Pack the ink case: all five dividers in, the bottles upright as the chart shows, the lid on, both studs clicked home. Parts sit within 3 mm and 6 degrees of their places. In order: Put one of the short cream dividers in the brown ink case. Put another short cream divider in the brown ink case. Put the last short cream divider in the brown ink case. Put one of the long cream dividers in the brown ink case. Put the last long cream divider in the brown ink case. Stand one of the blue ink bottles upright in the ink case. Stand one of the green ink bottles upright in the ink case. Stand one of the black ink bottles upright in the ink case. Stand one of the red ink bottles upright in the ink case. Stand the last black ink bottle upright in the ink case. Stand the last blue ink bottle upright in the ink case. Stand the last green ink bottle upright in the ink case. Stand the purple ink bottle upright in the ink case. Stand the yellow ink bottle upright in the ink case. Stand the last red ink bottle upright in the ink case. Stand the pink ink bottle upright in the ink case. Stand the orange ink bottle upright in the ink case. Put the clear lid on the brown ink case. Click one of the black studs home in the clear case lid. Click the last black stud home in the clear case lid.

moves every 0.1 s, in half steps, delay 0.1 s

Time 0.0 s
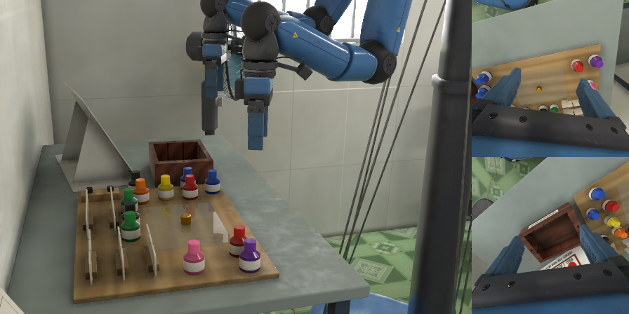C516 R485562614500600500487500401094e557516647 L509569513500600500487500401094e576532554

hold
B500502496
B500509485
B500517470
B501525455
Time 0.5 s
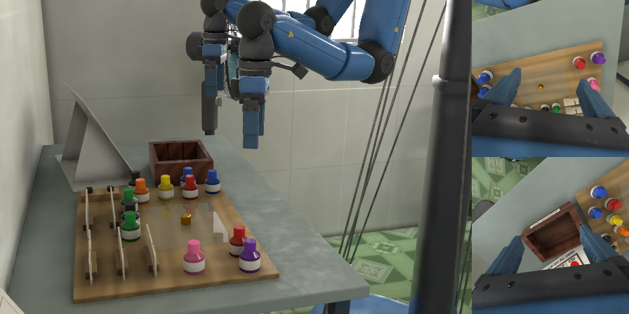C516 R485562617500600500482500402094e558516647 L504568516500600500482500402094e572532552

B502531444
B502536437
B502538432
B503539430
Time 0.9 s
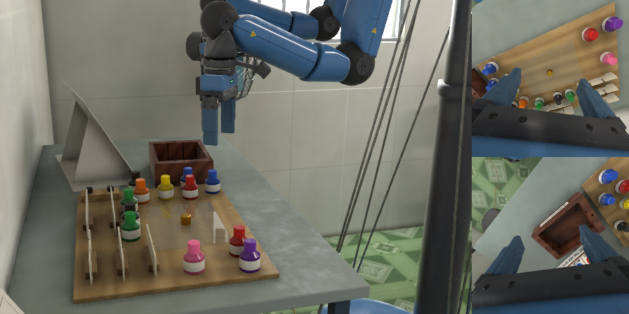C516 R484562626500600500464500407094e562516643 L484569523500600500464500407094e558532547

B503538432
B502534438
B502529447
B501523459
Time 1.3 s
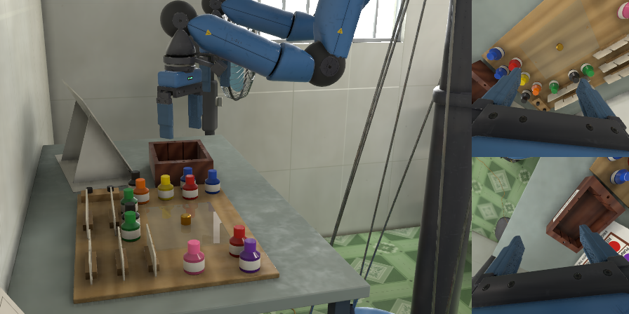C516 R485562637500600500447500415094e565516638 L465569536500600500447500415094e543532545

B500515473
B500506488
hold
hold
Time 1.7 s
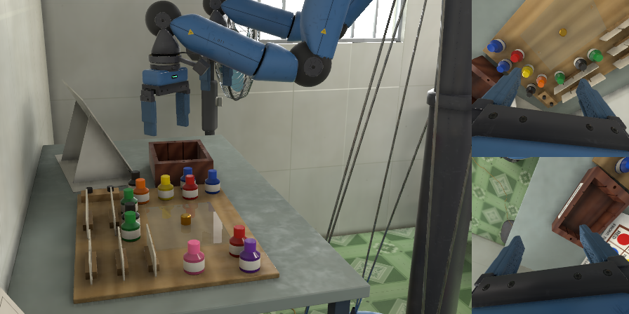C516 R486562639500600500443500418094e565516637 L461569539500600500443500418094e539532545

hold
hold
hold
R516508519500504500500 L497516480500506500460
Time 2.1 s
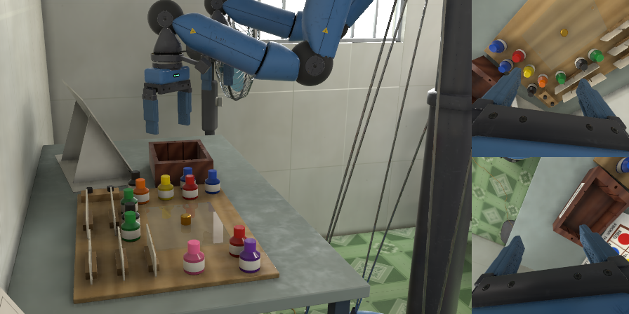C516 R486562640500600500443500418094e565516637 L461569540500600500443500418094e539532545

R537516541500510500500 L497530463500514500460
R547520551500512500500 L497542442500524500460
R547520551500512500500 L496546423500532500500
R550520548500512500500 L495538413499534502460
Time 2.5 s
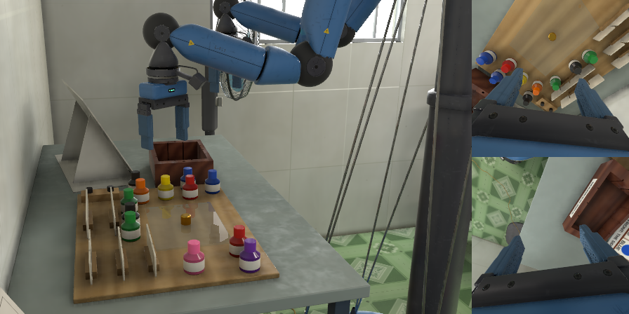C516 R495566650500600500437500423094e573521640 L460578528501600500430501429074e538532542

R551520546500514500500 L494526408499536502460
R554524548501514498500 L494516405500536500460
R557526548501514498500 L492510404498536499473
R561524546500516500500 L494506398497538500500
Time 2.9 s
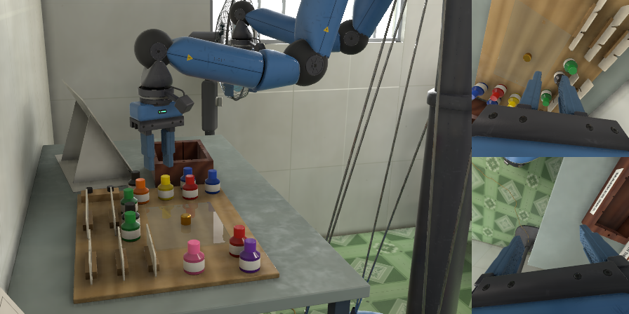C516 R507571660500600500429500430094e584526643 L459582507501600500413501451018e533530536

R565518546500516500500 L498504393499536502500
R570508543500516500500 L499500404499530502500
R574500538501518498500 L498496420497522500500
R577502537501518498500 L498498444498512499500
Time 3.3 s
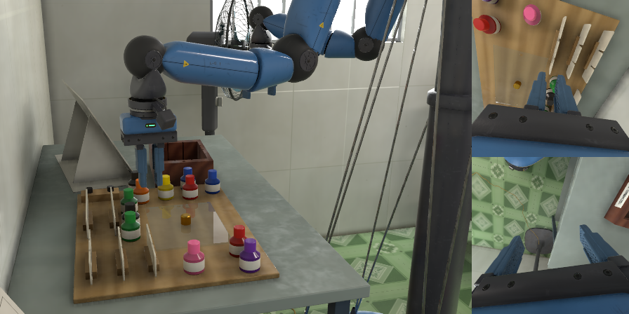C516 R522573670500600500420500440094e596530643 L459583487500600500404500472018e527527528

R577506537500516500500 L498500464500506500500
R577502530500516500500 L497498483
R576498524501516498500
R574496520501516498500
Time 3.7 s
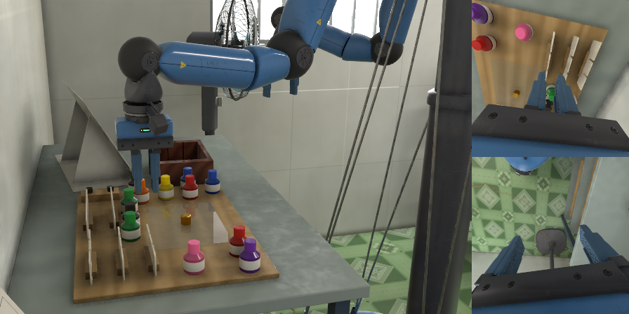C516 R539574677500600500413500450094e608533640 L459583482500600500403500474018e526525525

R572496519501516498500
R568498514501516498500 L500500500
R560500506500514500500
R536500501500508500500
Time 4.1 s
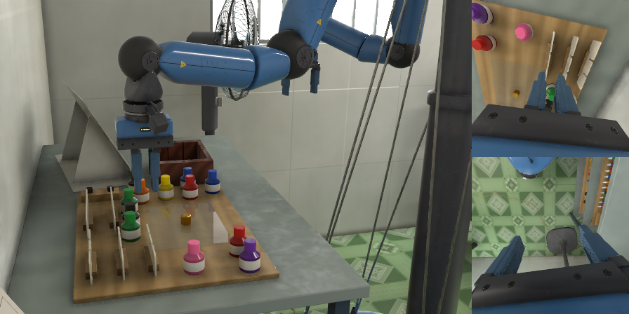C516 R554573680500600500408500461094e618534636 L459583482500600500403500474018e526525525

hold
hold
hold
hold
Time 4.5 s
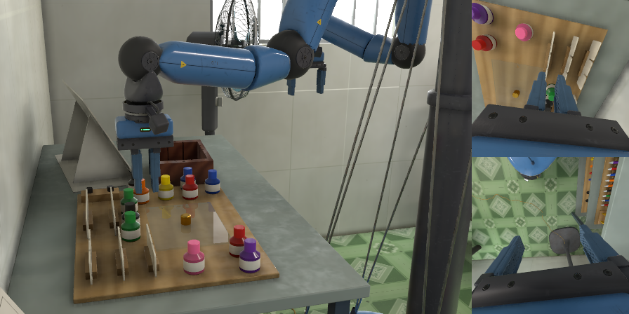C516 R555573680500600500408500462094e619534635 L459583482500600500403500474018e526525525

hold
hold
hold
R502504501 L500504503
R500516500e500516500 L499516502e502516501
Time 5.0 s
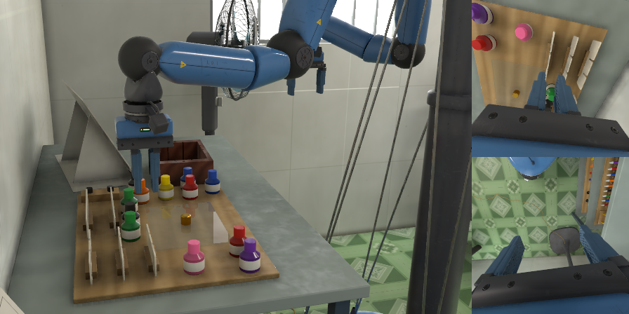C516 R555573680500600500408500462094e619534635 L459583482500600500403500474018e526525525

R500532500e499534502 L500532500e500534500
R500544500e500544500 L500544500e500544500
R500552500e501542498 L500552500e502544501
R500548500e501542498 L500548500e502542501
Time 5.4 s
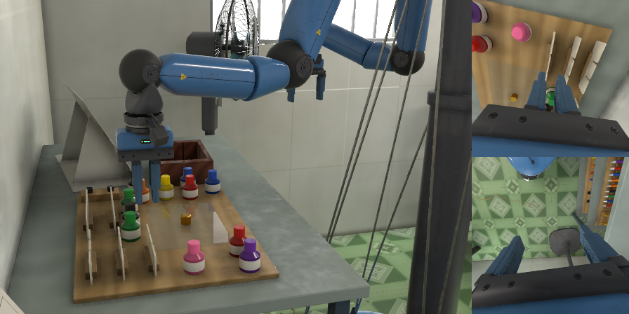C516 R555582680500600500408500462094e619542635 L459591482500600500403500474018e526534525

R500542500e500540500 L500542500e500542500
R500538500e499540502 L500538500e500540500
R500536500e499540502 L500536500e500540500
R500524500e496538502 L500524500e500540500
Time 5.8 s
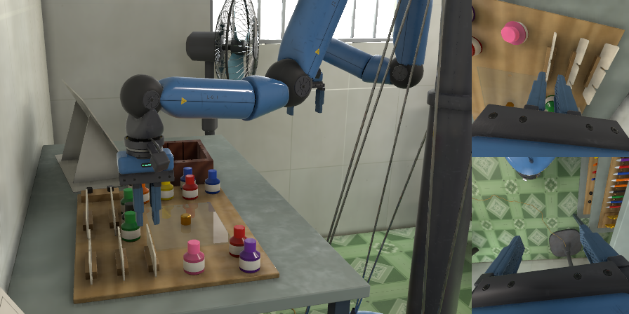C516 R555591680500600500408500462094e619551635 L459601482500600500403500474018e526543525

hold
hold
hold
hold
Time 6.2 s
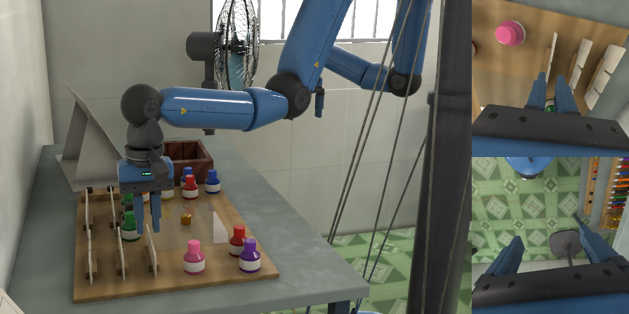C516 R555593680500600500408500462094e619554635 L459603482500600500403500474018e526545525

hold
L504516501
L508532503
L508534503
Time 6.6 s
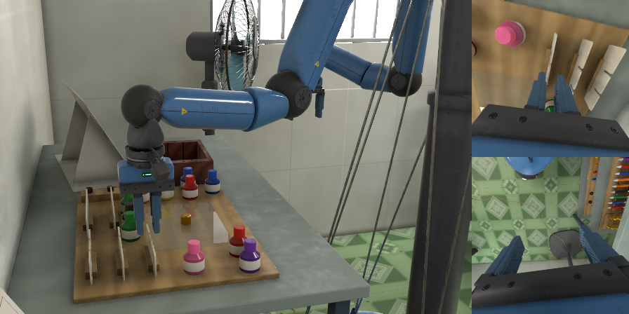C516 R555593680500600500408500462094e619554635 L459605482500600500403500474018e526546526

L503528502
L502516501
hold
hold
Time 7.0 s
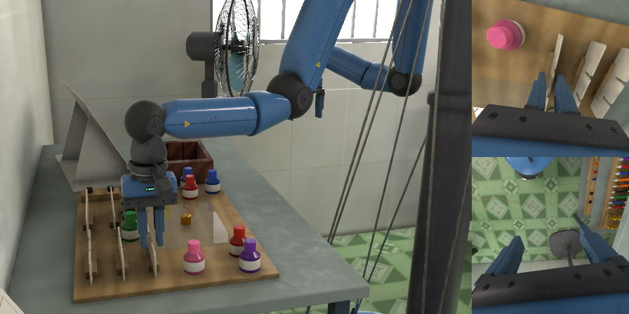C516 R555593680500600500408500462094e619554635 L460610483500600500403500474018e527546526

L500500500500500500482
hold
hold
hold
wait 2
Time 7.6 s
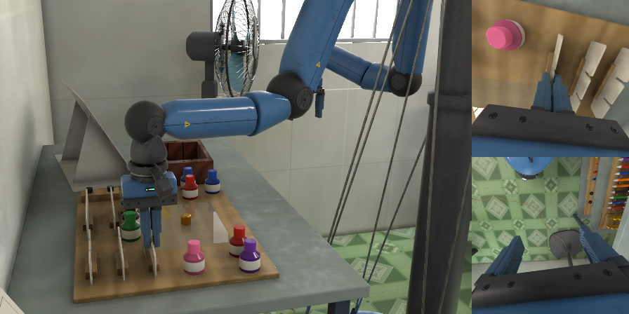C516 R555593680500600500408500462094e619554635 L460610483500600500403500474002e527546526

hold
hold
L502492501
L502478501
L500462503
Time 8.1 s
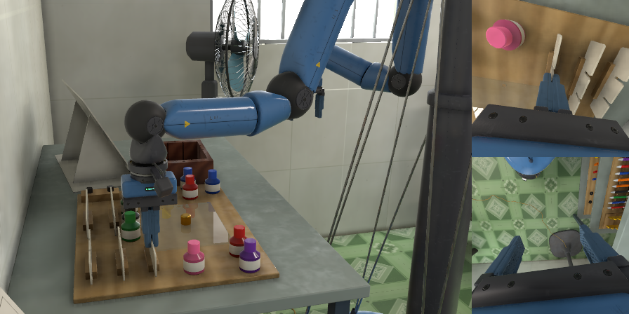C516 R555593680500600500408500462094e619554635 L460609483500600500403500474001e527546526

L499448504
L500444503
L500448500
L501464498
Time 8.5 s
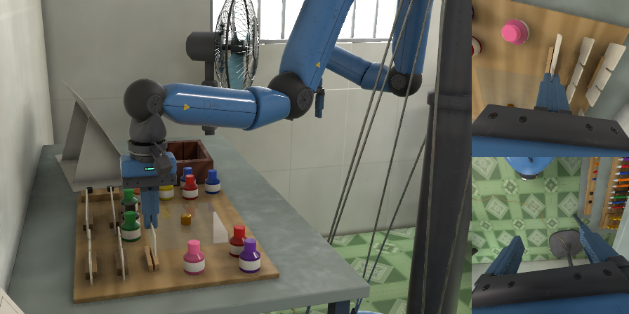C516 R555593680500600500408500462094e619554635 L460598483500600500403500474001e527546526

hold
hold
hold
L500498500
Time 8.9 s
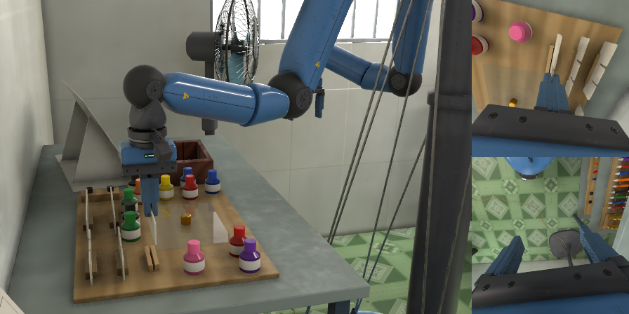C516 R555593680500600500408500462094e619554635 L460595483500600500403500474001e526546526

L500494510500498500500
L498486528500492500500
L498484555500484500500
L501486582500476500500
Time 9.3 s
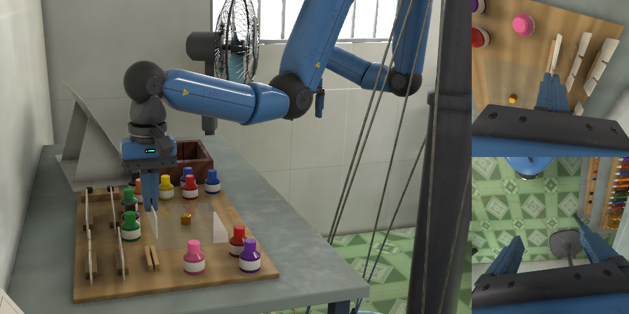C516 R555593680500600500408500462094e619554635 L459592490500600500405500468001e528547529

L502490597500472500500
L502494604500470500500
L501494609500468500500
L503496610501466498500
